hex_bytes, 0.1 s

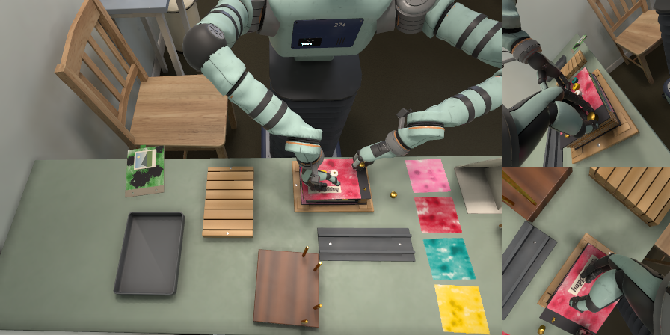R 168 792 339, 80 57 -19, -55 82 14, 36, tips 13 15 105, 20 63 105, 5 63 105. L 274 810 406, 1 100 0, 98 -1 20, 9, tips 15 -30 104, 20 -54 106, 5 -48 104. Base. Camera 883, -5 89 45, 100 5 0

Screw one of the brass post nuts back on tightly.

8048028018008008008088008008008008008008008008008057F67FF813802AA3FFF8008008007FD8197FA7F87F1811800800800
